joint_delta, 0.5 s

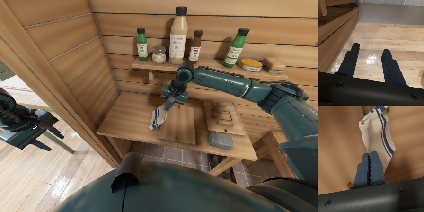R joints 70 44 -74 105 80 -80 80, 469 -136 109, 10 25 -96, 36 89 27, 2. L joints 105 75 -112 120 -90 82 -78, 373 327 130, 0 0 -100, -84 54 0, 39. Torso joints 306. Base. Head -12 46. Camera 108 -17 515, 68 -15 -72, -21 -98 0

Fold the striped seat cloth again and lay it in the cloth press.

R463582522544517551457498 B500500500
